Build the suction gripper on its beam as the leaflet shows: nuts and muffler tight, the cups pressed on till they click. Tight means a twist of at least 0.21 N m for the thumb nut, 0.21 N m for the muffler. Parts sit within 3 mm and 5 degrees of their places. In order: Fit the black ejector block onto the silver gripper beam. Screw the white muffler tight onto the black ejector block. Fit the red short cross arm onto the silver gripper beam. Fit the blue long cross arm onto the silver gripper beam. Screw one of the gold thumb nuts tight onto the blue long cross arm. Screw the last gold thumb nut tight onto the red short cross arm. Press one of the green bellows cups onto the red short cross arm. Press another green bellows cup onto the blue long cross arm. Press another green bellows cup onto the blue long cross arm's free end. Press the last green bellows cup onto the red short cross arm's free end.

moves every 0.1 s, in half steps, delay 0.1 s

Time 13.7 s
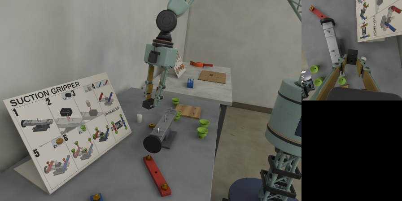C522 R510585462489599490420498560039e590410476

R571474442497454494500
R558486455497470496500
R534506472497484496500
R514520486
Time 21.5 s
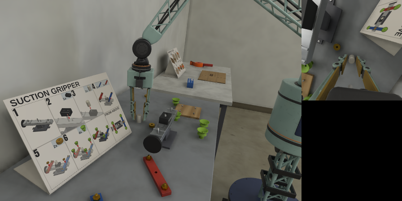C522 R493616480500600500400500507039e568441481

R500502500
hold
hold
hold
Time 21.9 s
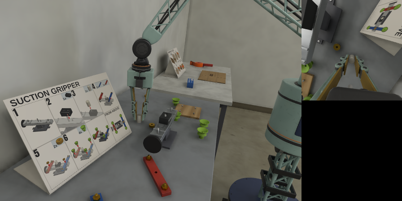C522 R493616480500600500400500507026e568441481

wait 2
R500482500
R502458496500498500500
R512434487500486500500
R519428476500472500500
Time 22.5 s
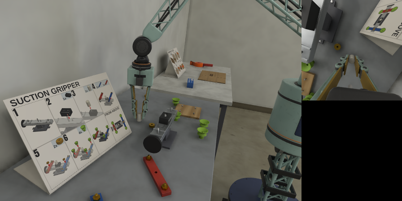C522 R493612480500600500400500507026e570438481

R531436463500452498500
R538448454500436496500
R542458449500428496500
R545460447500428496500
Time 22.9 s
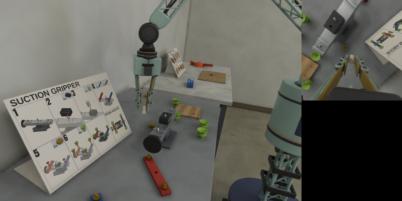C522 R499598472499600500404499474026e578425476

R545460447500428498500
R545460445500428498500
R545462447498428496500
R545462447498428496500
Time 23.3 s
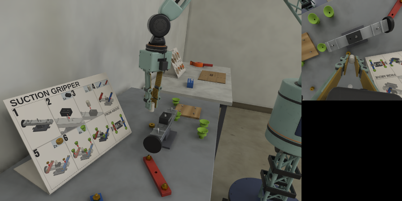C522 R508590461498600501431499428026e586416469

R543462447498426496500
R545464447500430496500
R538474452500442498500
R533488460498458498500
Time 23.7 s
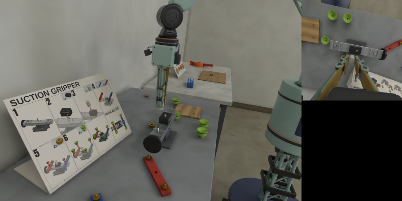C522 R518582449499600501478501402026e595408462

R519504476498476498500
R507516489498490498500
R502518498
R500510500
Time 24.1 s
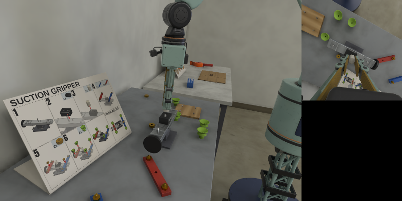C522 R522582443499600501499501400026e597406459

R500504500
R500502500500500500500
hold
hold
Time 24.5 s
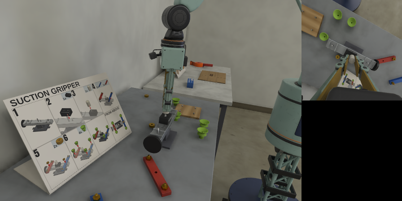C522 R522583444500600500499500400026e596407459

R500502500
R498506500
R498508500
R498508500
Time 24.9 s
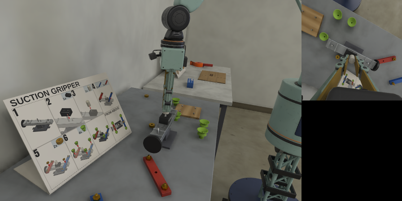C522 R522584444500600500499500400026e595408459

R500508500
R500510500
R500510500
R500506500
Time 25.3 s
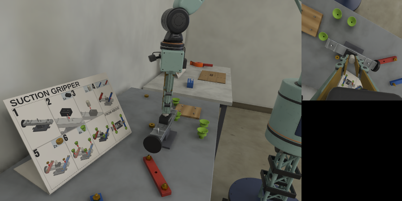C522 R522586444500600500499500400026e594409459

R500502500
R500500500
hold
hold
R500500500500534500500
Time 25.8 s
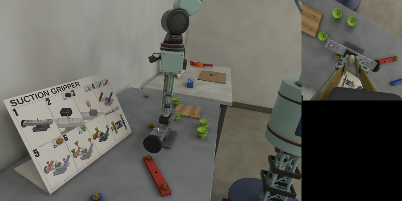C522 R522586444500600500499500400026e594409459

R500500500500570500500
R500500500500582500500
R500500500500582500500
R500500500500582500500
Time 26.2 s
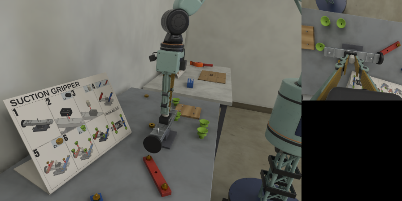C522 R522586444500600500460500408026e594409459

R500500500500582500500
R500500500500582500500
R500500500500584500500
R500500500500584500500
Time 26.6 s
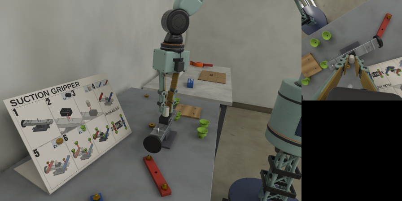C522 R522586444500600500414500449026e594409459

R500500500500582500500
R500500500500582500500
R500500500500584500500
R500500500500584500500
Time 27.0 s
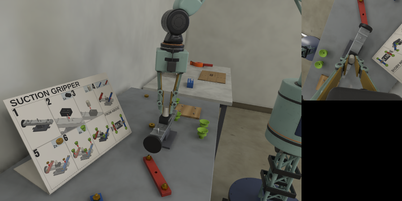C522 R522586444500600500400500509026e594409459

R500500500500582500500
R500500500500582500500
R500500500500584500500
R500500500500584500500
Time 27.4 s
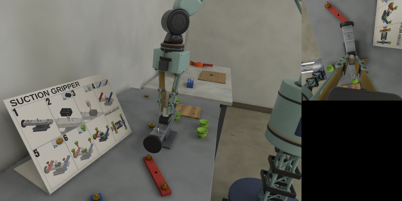C522 R522586444500600500424500566026e594409459

R500500500500582500500
R500500500500582500500
R500500500500584500500
R500500500500584500500
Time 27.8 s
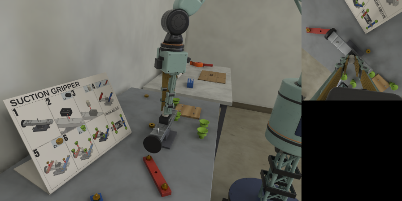C522 R522587444500600500477500597026e594409459

R500500500500582500500
R500500500500582500500
R500500500500584500500
R500500500500584500500
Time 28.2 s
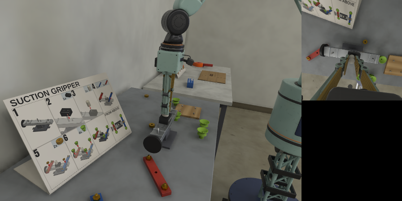C522 R522587444500600500539500592026e594409459

R500500500500582500500
R500500500500582500500
R500500500500584500500
R500500500500584500500
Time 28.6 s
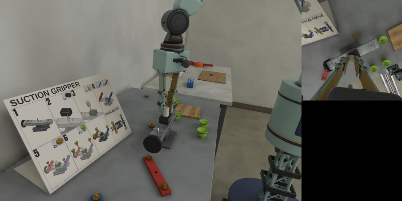C522 R522587443500600500585500552026e594409459

R500500500500582500500
R500502500500582500500
R500502500500584500500
R500502500500584500500
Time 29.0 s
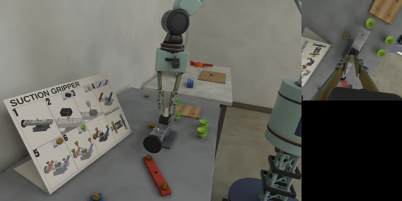C522 R522587443500600500600500492026e594409459

R500502500500584500500
R500502500500582500500
R500502500500582500500
R500502500500582500500
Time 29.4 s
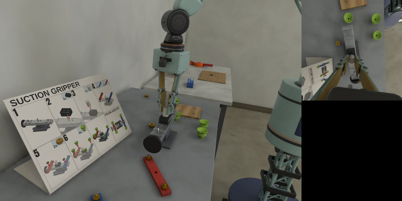C522 R522587443500600500576500435026e594409458

R500502500500562500500
R500502500500528500500
R500502500500506500500
hold
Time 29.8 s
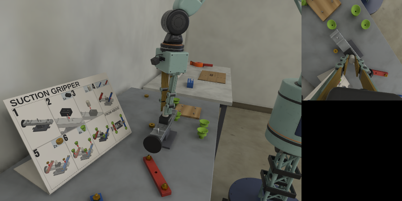C522 R522587444500600500541500409026e594409458

R500502500500498500510
R500500500500480500500
R500500500500446500500
R500500500500422500500
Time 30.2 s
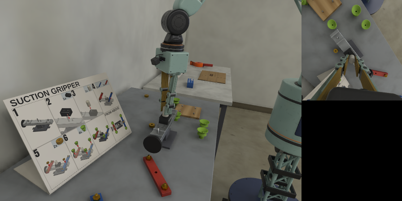C522 R522587444500600500546500411030e594409459

R500500500500416500500
R500500500500416500500
R500500500500416500500
R500500500500416500500
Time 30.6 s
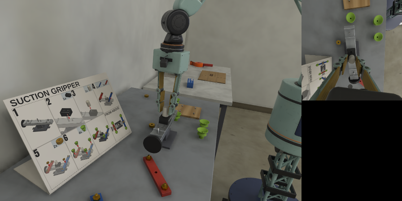C522 R522587444500600500588500453036e594409458

R500500500500416500500
R500500500500418500500
R500500500500418500500
R500500500500416500500
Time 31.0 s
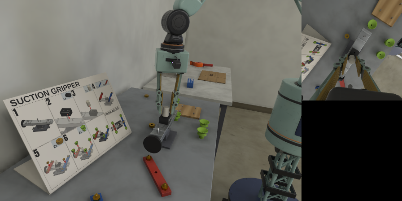C522 R522587444500600500599500514036e594409458

R500500500500416500500
R502500500500418500500
R502500500500418498500
R500500500500418498500
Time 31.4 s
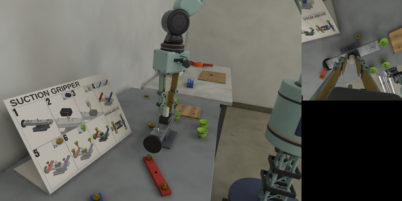C522 R522587444500600500572500569036e594409459

R498500500500416500500
R500500500500416500500
R500500500500418500500
R500500500500418500500
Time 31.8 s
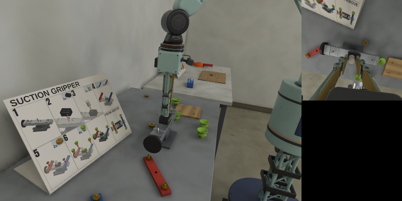C522 R522587444500600500518500598036e594409458

R500500500500418500500
R500498500500416500500
R500500500500416500500
R500500500500418500500
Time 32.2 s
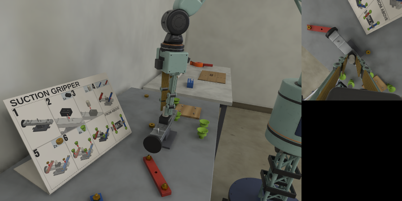C522 R522587444500600500457500590036e594409458

R500500500500418500500
R500500500500418500500
R500500500500418500500
R500500500500416500500
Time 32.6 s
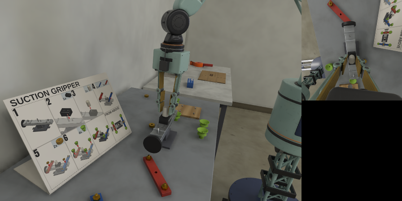C522 R522587444500600500412500548036e594409458

R500500500500416500500
R500500500500418500500
R500500500500418500500
R500500500500416500500
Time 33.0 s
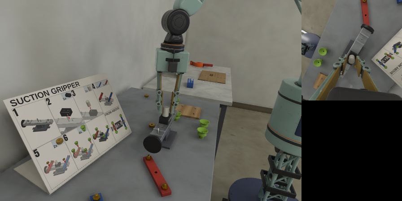C522 R522587444500600500401500487036e594409458

R500500500500416500500
R500500500500418500500
R500502500500418500500
R500500500500418500500
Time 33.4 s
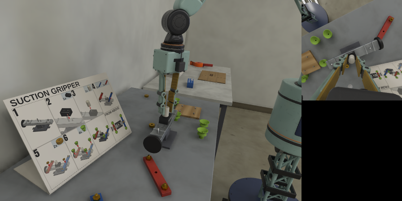C522 R522587443500600500427500431036e594409458

R500500500500416500500
R500500500500416498500
R500500500500438498480
R500500500500500500500
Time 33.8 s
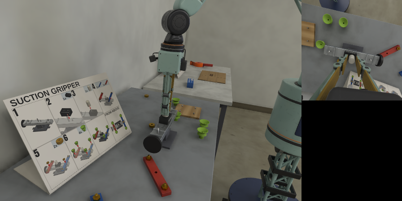C522 R522587443500600500482500402036e594409458

R500500500500558500500
R500500500500582500500
R500500500500584500500
R500500500500584502500
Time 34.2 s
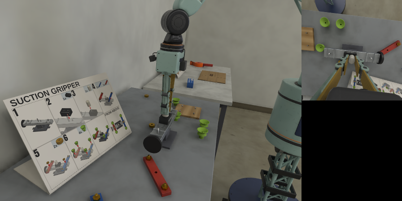C522 R522587444500600500457500410026e594409458

R500500500500584500500
R500500500500584500500
R500500500500584500500
R500500500500582500500
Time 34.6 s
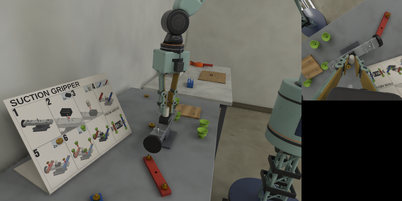C522 R522587443500600500412500452026e594409458

R500500500500582500500
R500500502500584500500
R500500502500584500500
R500500500500582500500
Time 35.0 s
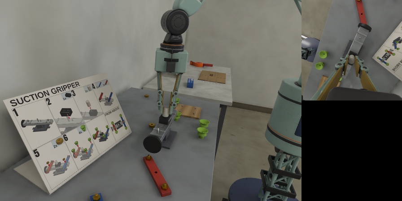C522 R522587443500600500401500513026e594409459

R500500500500582500500
R500500500500584500500
R502500500500584500500
R502500500500582500500
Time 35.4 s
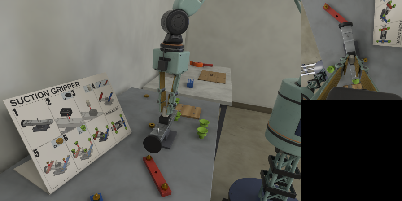C522 R522587443500600500427500569026e594409459

R502500500500582500500
R502500500500584500500
R502500500500584500500
R502500500500584500500
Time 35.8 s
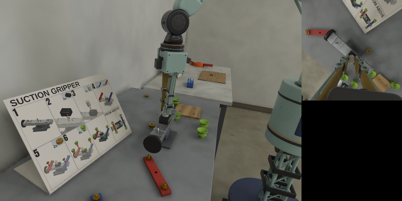C522 R522587444500600500481500598026e594409459

R502502500500582498500
R502502500500582498500
R502502500500584500500
R502502500500584500500
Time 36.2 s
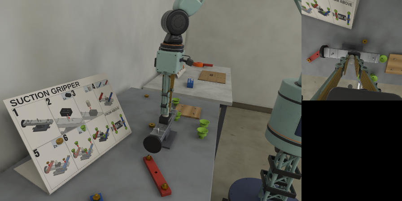C522 R522587444500600500542500591026e594409459

R500502498500582498500
R500502498500582498500
R500502498500584500500
R500502498500584500500
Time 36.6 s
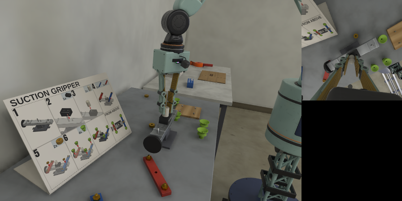C522 R522587444500600500587500549026e594409458

R500502498500582498500
R500502498500582500500
R500502500500584500500
R500502498498584500500
